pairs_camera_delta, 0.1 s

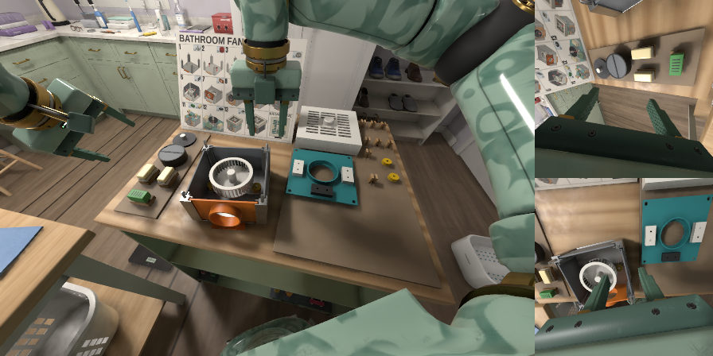R -1 -103 375, 0 64 77, 100 4 -4, 50. L -334 -85 390, 5 13 99, -52 85 -9, 84. Base. Head -17 50. Camera 1263, 0 -64 -77

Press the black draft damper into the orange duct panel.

R: position x=+0 y=+0 z=+0 rotation rx=-0.1 ry=+0.0 rz=+0.0 | L: position x=+8 y=-7 z=+15 rotation rx=+3.0 ry=+1.0 rz=+9.0 grip=+4 | base forward=+0 left=+0 turn_left=+0.0
